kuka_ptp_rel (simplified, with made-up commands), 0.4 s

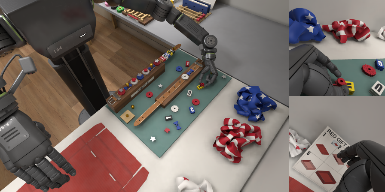R joints 128 48 -110 97 89 -72 49, 571 -220 401, 0 0 -100, 100 0 0, 81, tips 13 -10 103, 18 89 104, 3 89 105, -11 90 102, -24 88 86. L joints 27 56 -39 57 140 -50 -29, 539 378 33, 4 -83 -56, -100 -5 0, 9, tips 13 -24 104, 13 -55 105, 5 -37 62, -8 -34 55, -18 -32 50. Torso joints 737. Base. Camera 772 -135 723, -46 31 -83, 67 74 -9

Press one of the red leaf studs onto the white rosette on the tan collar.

L: PTP_REL {A1 0.03, A2 -0.03, A3 0.00, A4 -0.07, A5 -0.03, A6 -0.04, A7 0.00}
L: GRIP(1.1)
L: SET_thumb({thumb_x 0.0, thumb_y -5.4, thumb_z 0.1})
L: SET_index({index_x 1.0, index_y 6.7, index_z 0.2})
